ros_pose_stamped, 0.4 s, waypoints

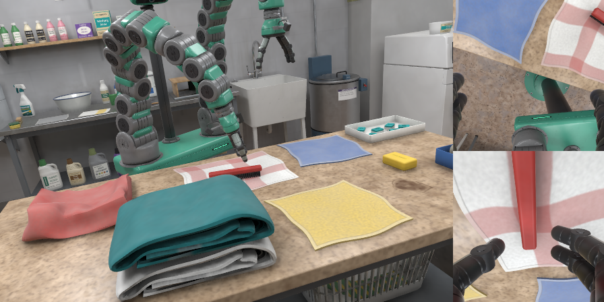R 571 -95 87, 16 22 -96, -82 58 -1, 48, tips 0 -34 145, 12 32 147, -12 32 147. L 505 171 347, 0 0 -100, -16 -99 0, 126, tips 0 75 145, 12 -74 147, -12 -74 147. Camera 1372 -803 474, -74 59 -33, 65 75 -12
right_pose: {position: {x: 0.5707, y: -0.0955, z: 0.0866}, orientation: {x: -0.457, y: 0.879, z: 0.059, w: 0.121}}
right_gripper: {position: 0.0481}
right_thumb: {thumb_x: 0.0000, thumb_y: -0.0336, thumb_z: 0.1452}
right_index: {index_x: 0.0115, index_y: 0.0315, index_z: 0.1467}
right_middle: {middle_x: -0.0115, middle_y: 0.0315, middle_z: 0.1467}
left_pose: {position: {x: 0.5051, y: 0.1714, z: 0.3473}, orientation: {x: 0.997, y: -0.079, z: 0.000, w: 0.001}}
left_gripper: {position: 0.1261}
left_thumb: {thumb_x: 0.0000, thumb_y: 0.0752, thumb_z: 0.1454}
left_index: {index_x: 0.0115, index_y: -0.0741, index_z: 0.1465}
left_middle: {middle_x: -0.0115, middle_y: -0.0741, middle_z: 0.1465}

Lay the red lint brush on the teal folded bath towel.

right_pose: {position: {x: 0.5511, y: -0.1252, z: 0.0569}, orientation: {x: -0.461, y: 0.880, z: 0.053, w: 0.101}}
right_gripper: {position: 0.0480}
right_thumb: {thumb_x: 0.0000, thumb_y: -0.0341, thumb_z: 0.1453}
right_index: {index_x: 0.0115, index_y: 0.0316, index_z: 0.1467}
right_middle: {middle_x: -0.0115, middle_y: 0.0316, middle_z: 0.1467}
left_pose: {position: {x: 0.5050, y: 0.1714, z: 0.3474}, orientation: {x: 0.997, y: -0.079, z: 0.000, w: 0.000}}
